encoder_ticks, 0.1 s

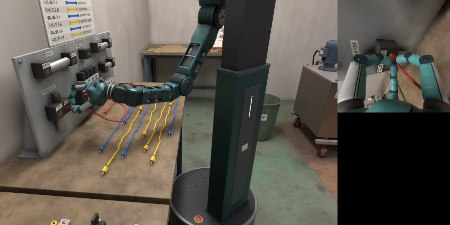R joints -96 32 70 -96 -53 -80, 186 643 945, 54 71 -46, -49 -17 -85, 10, tips 0 -13 137, 13 7 141, -11 6 137. Torso joints 610. Base. Camera -690 864 1290, 71 -56 -42, -62 -78 -2
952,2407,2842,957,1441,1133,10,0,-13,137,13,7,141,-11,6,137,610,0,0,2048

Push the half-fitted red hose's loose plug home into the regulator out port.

957,2413,2828,950,1446,1145,0,0,-12,137,11,6,139,-6,3,133,610,0,0,2048
